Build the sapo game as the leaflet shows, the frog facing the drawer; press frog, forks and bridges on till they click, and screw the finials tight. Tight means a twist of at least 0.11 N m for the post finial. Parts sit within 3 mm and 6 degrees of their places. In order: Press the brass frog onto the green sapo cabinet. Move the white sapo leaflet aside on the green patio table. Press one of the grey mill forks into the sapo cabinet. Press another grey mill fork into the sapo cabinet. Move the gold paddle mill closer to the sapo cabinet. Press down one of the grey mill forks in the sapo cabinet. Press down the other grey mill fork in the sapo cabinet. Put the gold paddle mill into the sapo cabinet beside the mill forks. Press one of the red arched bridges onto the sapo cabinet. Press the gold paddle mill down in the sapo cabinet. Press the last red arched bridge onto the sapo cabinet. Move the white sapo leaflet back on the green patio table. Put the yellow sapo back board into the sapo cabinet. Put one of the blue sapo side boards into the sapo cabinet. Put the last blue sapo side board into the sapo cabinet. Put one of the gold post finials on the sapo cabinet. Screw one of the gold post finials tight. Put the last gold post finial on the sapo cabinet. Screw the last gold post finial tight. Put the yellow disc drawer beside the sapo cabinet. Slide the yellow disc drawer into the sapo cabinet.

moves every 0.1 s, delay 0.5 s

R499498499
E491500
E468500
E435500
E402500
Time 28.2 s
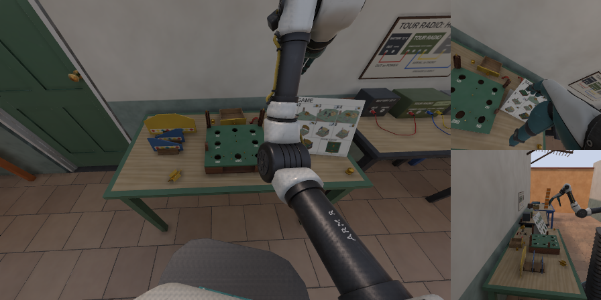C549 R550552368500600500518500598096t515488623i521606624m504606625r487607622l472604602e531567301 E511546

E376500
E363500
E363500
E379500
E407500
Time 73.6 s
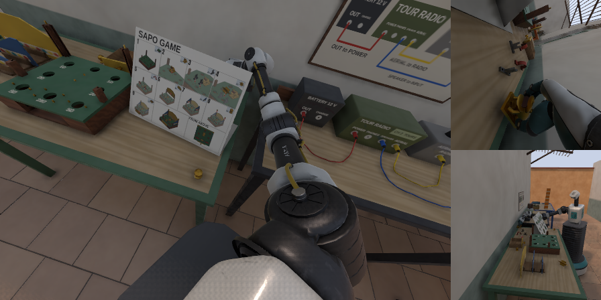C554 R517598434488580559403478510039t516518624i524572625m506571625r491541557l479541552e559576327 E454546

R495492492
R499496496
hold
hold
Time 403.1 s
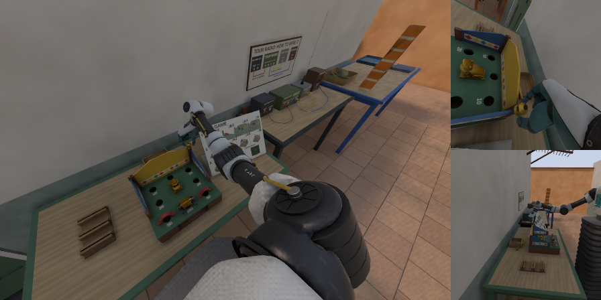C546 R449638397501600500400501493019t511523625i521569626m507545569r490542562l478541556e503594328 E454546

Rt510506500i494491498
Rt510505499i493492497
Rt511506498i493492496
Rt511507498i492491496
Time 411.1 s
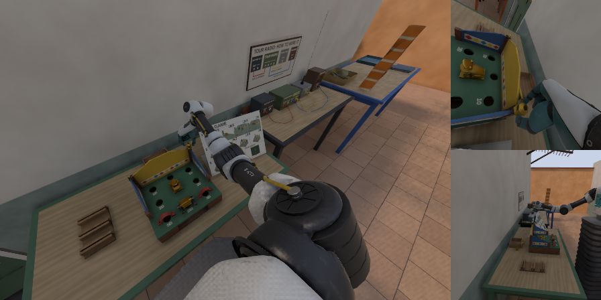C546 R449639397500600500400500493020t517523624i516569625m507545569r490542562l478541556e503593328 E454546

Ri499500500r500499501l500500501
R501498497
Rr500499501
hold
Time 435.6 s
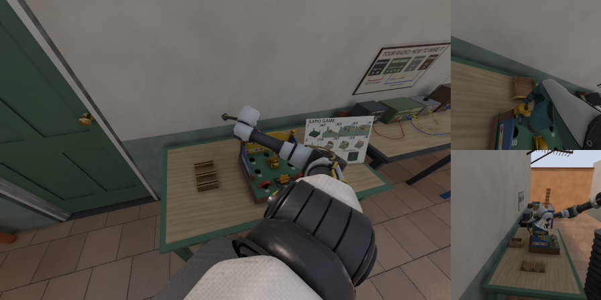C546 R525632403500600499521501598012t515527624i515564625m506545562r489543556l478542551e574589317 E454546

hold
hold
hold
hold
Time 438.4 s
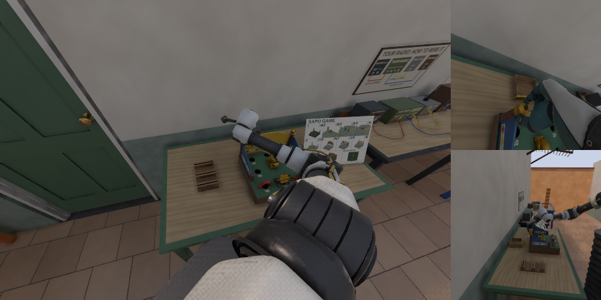C546 R524634402500600500520500598012t515527624i515564625m506545562r489543556l478542551e572592316 E454546

hold
R499499501
R497499501
R496500500
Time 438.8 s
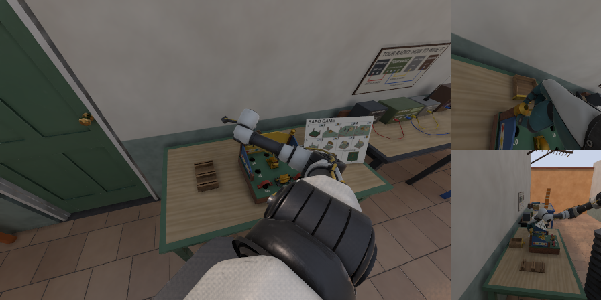C546 R525634402500600500520500598012t515527624i515564625m506545562r489543556l478542551e574590317 E454546

hold
R497500498
R498500497
R499499497
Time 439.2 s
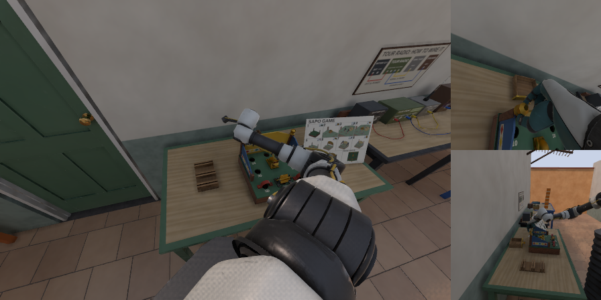C546 R525634403500600500520500598012t515527624i515564625m506545562r489543556l478542551e572591317 E454546

R500498498
R501498499
hold
hold
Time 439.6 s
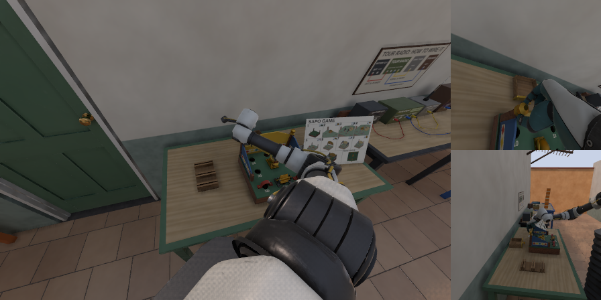C546 R524634403500600500520500598012t515527624i515564625m506545562r489543556l478542551e571593316 E454546

hold
hold
hold
R499498499
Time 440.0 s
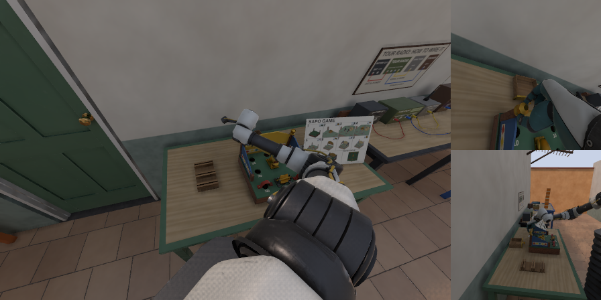C546 R524634403500600500520500598012t515527624i515564625m506545562r489543556l478542551e572592316 E454546

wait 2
R499499499
R499500500
R500502499
R500502499
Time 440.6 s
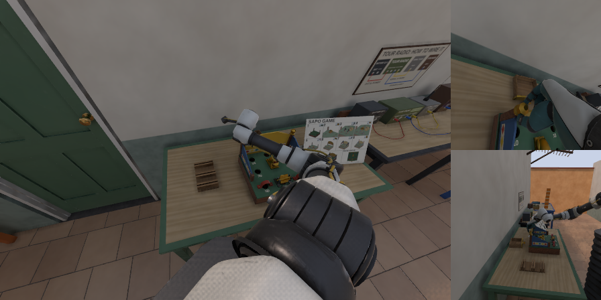C546 R524634403500600500520500598012t515527624i515564625m506545562r489543556l478542551e572592316 E454546

R499502498
R499498499
hold
hold
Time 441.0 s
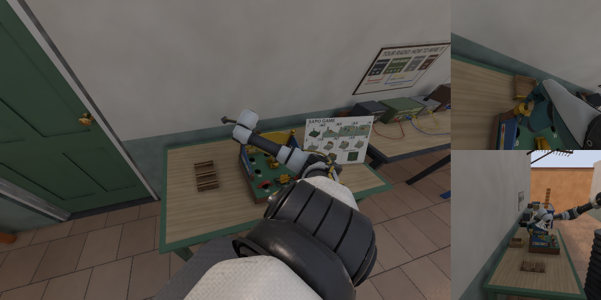C546 R524635403500600500520500598012t515527624i515564625m506545562r489543556l478542551e572593316 E454546

hold
hold
hold
Rt501510498i502491498m500500501
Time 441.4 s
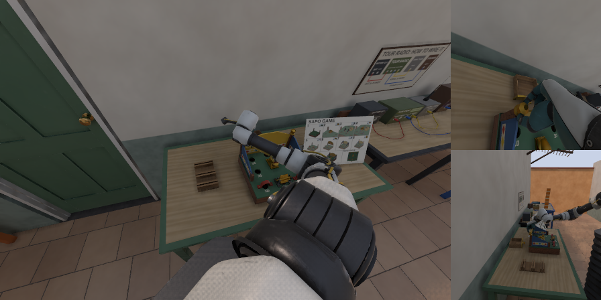C546 R524635403500600500520500598012t515528624i515565625m506545563r489543556l478542551e572593316 E454546

Rt500499500i500501500m500500502r500500502l500500501
Rt500495500i500505500r500499502l500499502
Rt496496500i504504500m500500503r500499503
Rt490500500i510500500l501499502
Rt485505500i514495500m500500502r500500502
Rt486508500i513493500m500500502l501500502
Rt494508499i506492499r500500501
Rt502510499i498490498r500500501
Rt508511499i493488497
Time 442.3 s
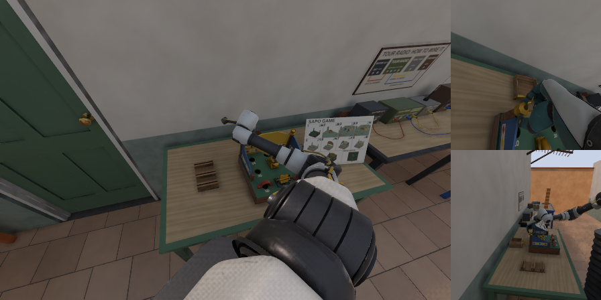C546 R524635403500600500520500598018t511524625i520569626m506545566r490542559l478541553e572593316 E454546

Rt510507500m500500501r500500501
hold
R500498498t509505499i494492497l500500501
Rt510506499
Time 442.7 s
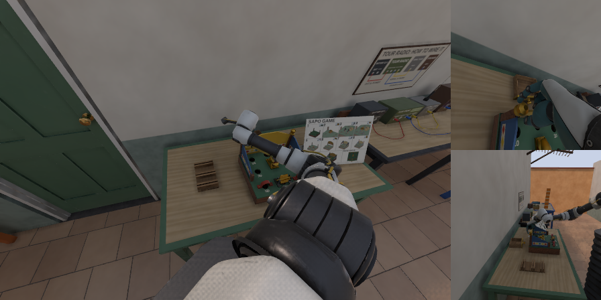C546 R524635403500600500520500598004t500533624i531560625m506545568r490542561l478541555e572593316 E454546

Rt511506498i493491496
Rt511507498i493491496
Rt511508497i493490496
Rt511509497i494489496
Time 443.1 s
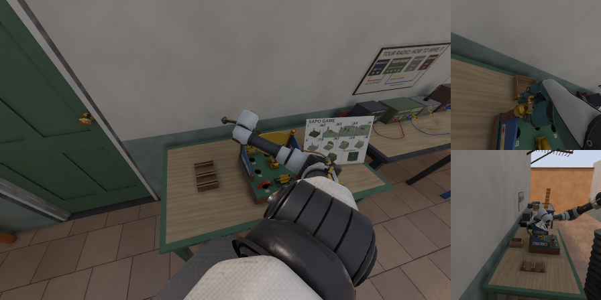C546 R524635403500600500520500598004t503534624i528560626m506545568r490542561l478541555e572593316 E454546

Ri496489497
Rt504499500i496500500m500500501r500500501
Rt502498500i498502500
Rt501496500i499504500
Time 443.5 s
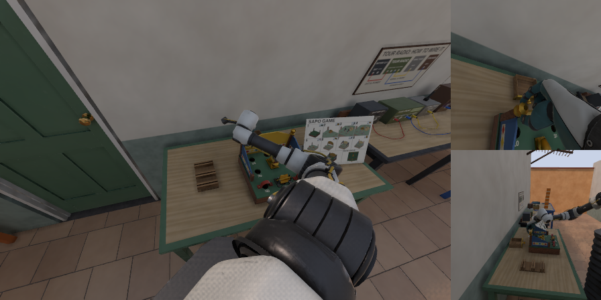C546 R524635403500600500520500598010t509529625i521564626m506545568r490542562l478541556e572593316 E454546

Rt499497500i502503500
Rt493499500i508501500
Rt487503500i513496500
Rt485507500i514493500
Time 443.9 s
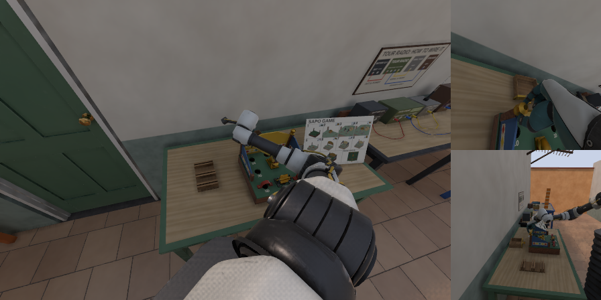C546 R524635403500600500520500598014t514526625i515566626m506545569r490542562l478541556e572593316 E454546

Rt491508500i509492499
Rt499509499i501491498
Rt507511499i495489497
Rt509511499i493488497
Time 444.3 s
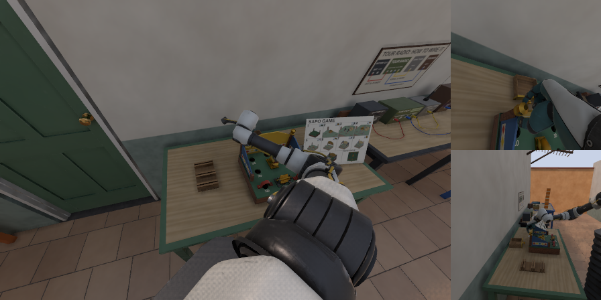C546 R524635403500600500520500598017t508524625i523568626m506545569r490542562l478541556e572593316 E454546

Rt509506500i494490498
Ri494491497
Rt510505499i494491497
Rt510505498i493491496
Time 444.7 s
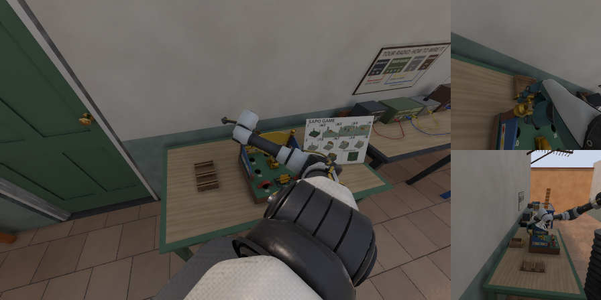C546 R524635403500600500520500598003t501535624i531560625m506545569r490542562l478541556e572593316 E454546

Rt511506498i493491496
Rt512507498i493490496
Rt511509497i494490496
Rt510510497i495489496
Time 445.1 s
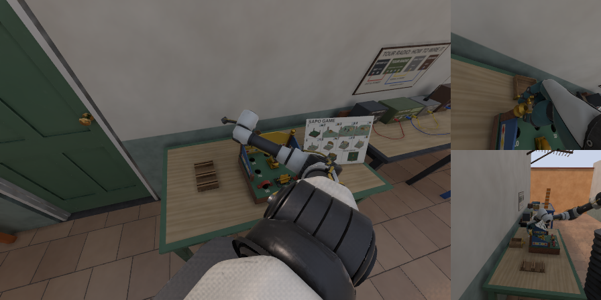C546 R524635403500600500520500598004t503533625i528561626m506545569r490542562l478541556e572593316 E454546

hold
Rt503499500i497501500
Rt502496500i499504500
Rt501496500
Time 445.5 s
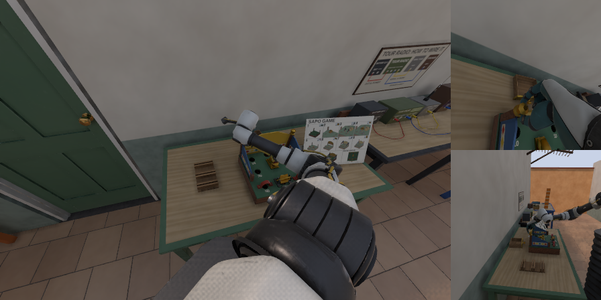C546 R524635403500600500520500598011t510529625i520564626m506545569r490542562l478541556e572593316 E454546

Rt496497500i505502500
Rt489501500i511498500
Rt484506500i514494500
Rt487508500i512493500
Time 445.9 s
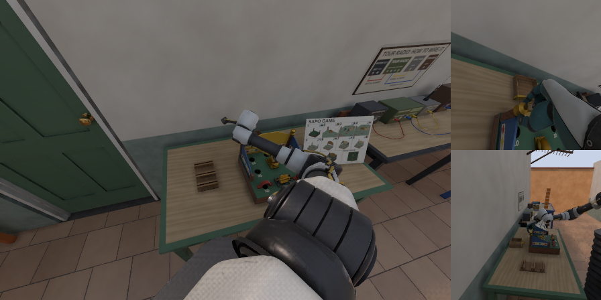C546 R524635403500600500520500598015t514526625i515567626m506545569r490542562l478541556e572593316 E454546

Rt495509499i504492499
Rt504511499i497490498
Rt509512499i493488497
Rt510506500i494490497
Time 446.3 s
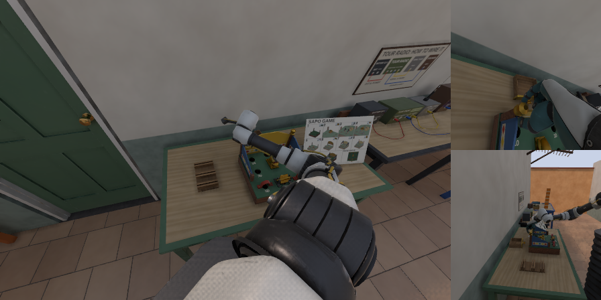C546 R524635403500600500520500598015t504525625i526566626m506545569r490542562l478541556e572593316 E454546

Ri494491497
Rt509504499
Rt510505498i494491496
Rt511506498i493491496
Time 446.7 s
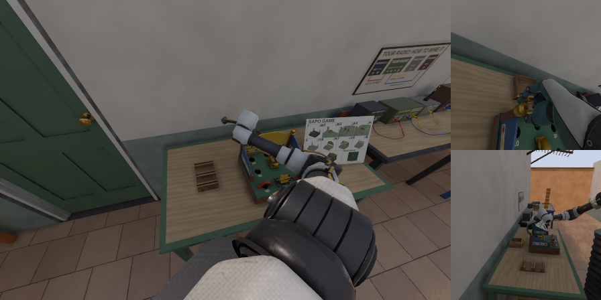C546 R524635403500600500520500598002t501535624i530560626m506545569r490542562l478541556e572593316 E454546

Rt511507498i492491496
Rt511508497i493490496
Rt511510497i495489496
Ri497488497
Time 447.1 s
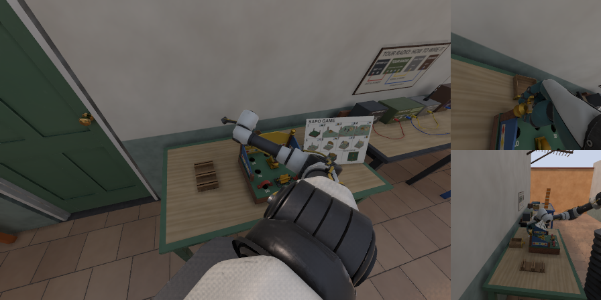C546 R524635403500600500520500598005t504533624i527562626m506545569r490542562l478541556e572593316 E454546

R499498499t504499500i497500500
Rt502497500i498503500
Rt501495500i499504500
Rt498497500i503502500
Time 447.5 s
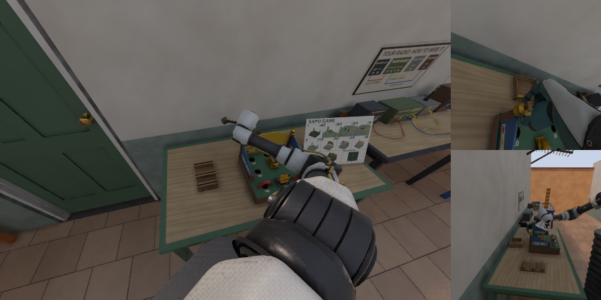C546 R524635403500600500520500598011t511528624i518565626m506545569r490542562l478541556e572593316 E454546

Rt491500500i509500500
Rt486504500i514496500
Rt486507500i514493500
Rt492508499i507492499
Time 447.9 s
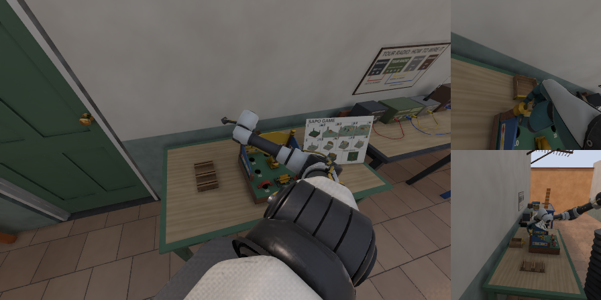C546 R524635403500600500520500598016t515525625i515568626m506545569r490542562l478541556e572593316 E454546

Rt501510499i500491498
Rt507512499i494489497
Rt509511499i493488497
Rt509506500i494490497
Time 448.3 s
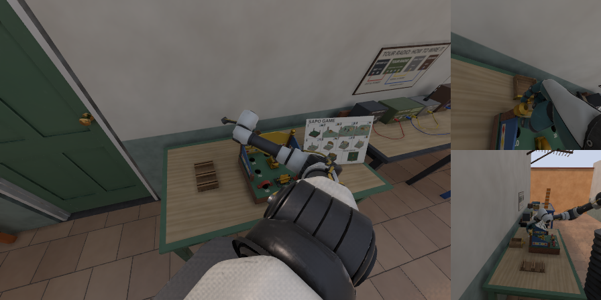C546 R524635403500600500520500598013t501527625i529565626m506545569r490542562l478541556e572593316 E454546

Ri494491497
Rt511505499
Rt511506498i493491496
Rt512506498i493491496
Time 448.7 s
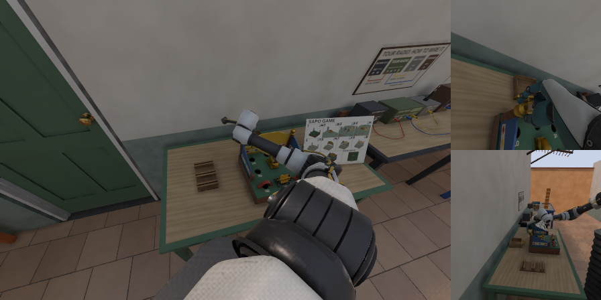C546 R524635403500600500520500598002t501535624i529560626m506545569r490542562l478541556e572593316 E454546

Rt512507497i493490496
Rt511509497i494489496
Rt510511497i495489496
hold
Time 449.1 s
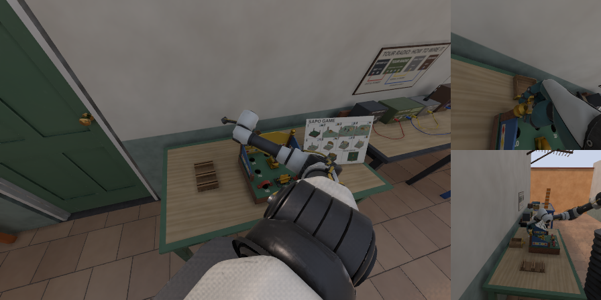C546 R524635403500600500520500598006t504532624i526562626m506545569r490542562l478541556e572593316 E454546

Rt503498500i498501500
Rt501495500i500504500
Rt499495500i501504500
Rt494498500i506502500
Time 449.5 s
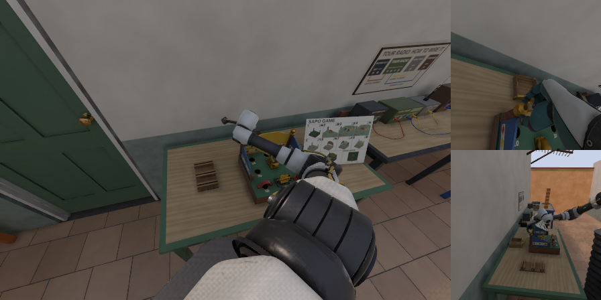C546 R524635403500600500520500598012t511528624i518565626m506545569r490542562l478541556e572593316 E454546

Rt488503500i512498500
Rt485507500i514494500
Rt489508500i510492500
Rt497509499i503491499
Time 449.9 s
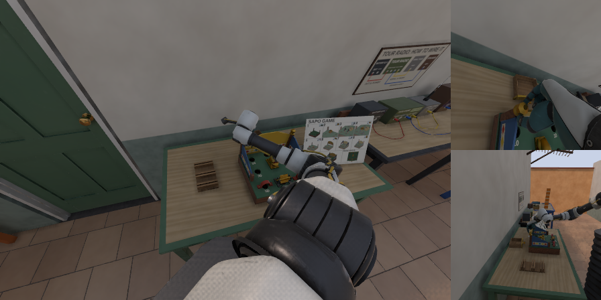C546 R524635403500600500520500598017t515524625i515568625m506545569r490542562l478541556e572593316 E454546

Rt505511499i496489498
Rt509512499i493488497
Rt510506500i494490497
hold
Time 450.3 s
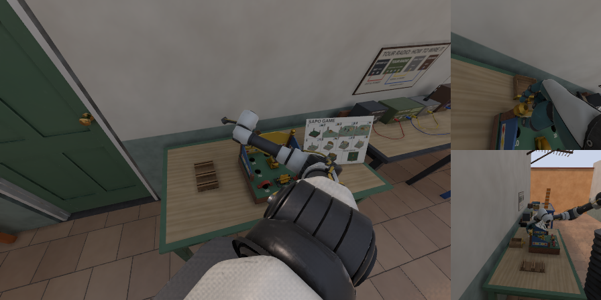C546 R524635403500600500520500598011t499529625i530564626m506545569r490542562l478541556e572593316 E454546

Rt510505499i494491496
Rt510505498i493491496
Rt511506498i492491496
Rt512507498i493490496
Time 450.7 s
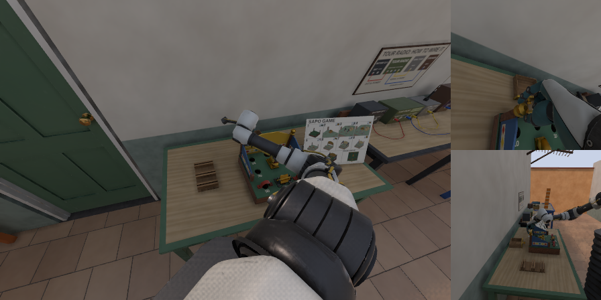C546 R524635403500600500520500598003t501535624i529560626m506545569r490542562l478541556e572593316 E454546

Rt512508497i494490496
Ri495489496
Rt509511497
Rt503499500i498500500
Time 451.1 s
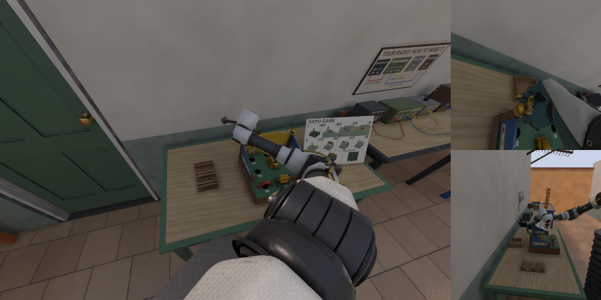C546 R524635403500600500520500598008t505531624i524563626m506545569r490542562l478541556e572593316 E454546

Rt501496500i499503500
Rt500495500i500504500
Rt497497500i504502500
Rt490501500i510499500
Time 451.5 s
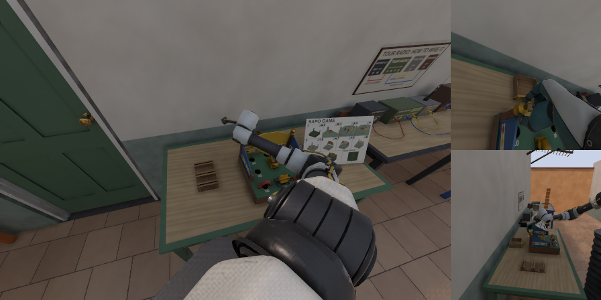C546 R524635403500600500520500598012t514528624i516565625m506545569r490542562l478541556e572593316 E454546

Rt486505500i514495500
Rt486508500i512493500
Rt494508500i506492500
Rt502510499i498491498
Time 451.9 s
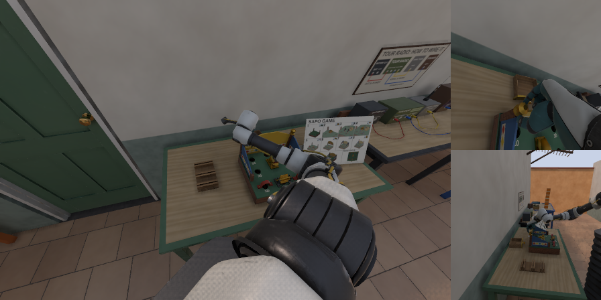C546 R524635403500600500520500598018t514523624i516568626m506545569r490542562l478541556e572593316 E454546

R499499499t509512499i494488497
Rt510508500i493490497
Rt509505500
Rt509505499i494491497
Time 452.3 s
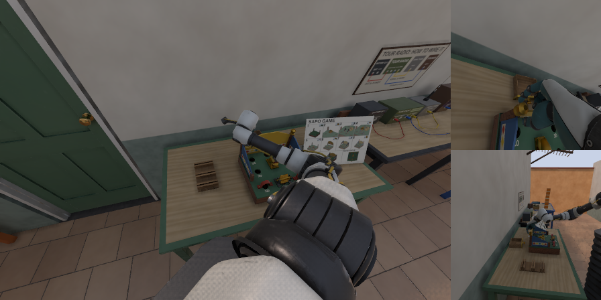C546 R524635403500600500520500598008t498530625i531562626m506545569r490542562l478541556e572593316 E454546

Rt510506498i494491496
Rt510506498i493491496
Rt511507498i493491496
Rt511508497i494490496
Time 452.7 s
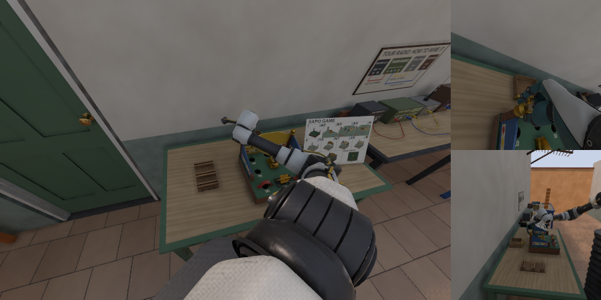C546 R524635403500600500520500598003t502534625i528561626m506545569r490542562l478541556e572593316 E454546

Rt511510497i495489496
Ri496488497
Rt504499500i496500500
Rt502497500i498502500
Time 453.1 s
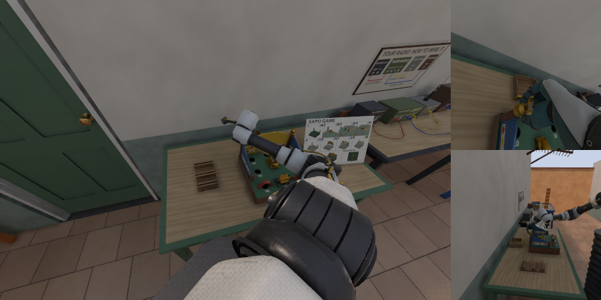C546 R524635403500600500520500598009t507530624i523564626m506545569r490542562l478541556e572593316 E454546

Rt502495500i500504500
Rt499496500i502503500
Rt493499500i508501500
Rt487504500i513496500
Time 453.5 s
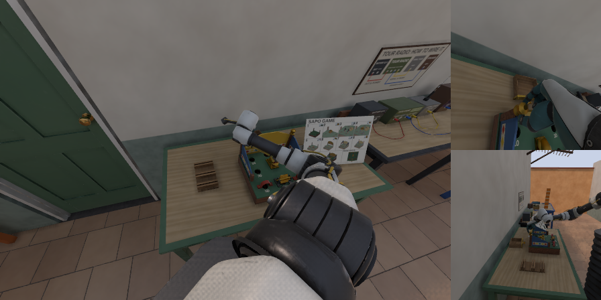C546 R524635403500600500520500598012t514528625i515565626m506545569r490542562l478541556e572593316 E454546

Rt485507500i514493500
Rt490508499i508492499
Rt499509499i501491498
Rt506511499i495489497
